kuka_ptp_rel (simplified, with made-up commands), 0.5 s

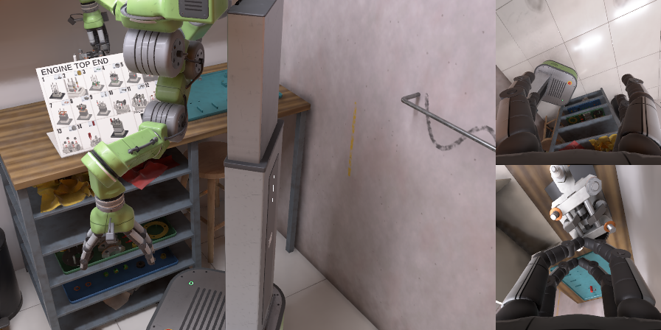R joints 25 41 51 12 50 -144 101, 577 -457 1029, -14 -5 -99, 32 -95 0, 0, tips 21 2 142, 18 13 147, -18 6 147, -18 -7 148. L joints 88 -63 95 75 129 137 -117, 97 469 924, 0 0 -100, 93 37 0, 126, tips 18 74 147, 18 -74 147, -18 -74 147, -18 74 147. Torso joints 734. Base. Camera -390 1312 1782, 18 -82 -54, -97 -23 2

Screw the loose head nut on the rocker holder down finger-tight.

R: PTP_REL {A1 -0.54, A2 2.95, A3 -3.00, A4 -0.63, A5 -0.70, A6 0.86, A7 -0.08}
R: GRIP(32.0)
R: SET_thumb({thumb_x -0.9, thumb_y -18.0, thumb_z 0.4})
R: SET_index({index_x 0.0, index_y 6.0, index_z -0.4})
R: SET_middle({middle_x 0.0, middle_y 9.7, middle_z -0.6})
R: SET_ring({ring_x 0.0, ring_y -10.0, ring_z -0.7})
L: PTP_REL {A1 -0.95, A2 0.25, A3 -0.17, A4 -0.07, A5 -0.28, A6 0.05, A7 0.84}
SET_base({forward -0.5, left 0.0, turn_left -0.09})
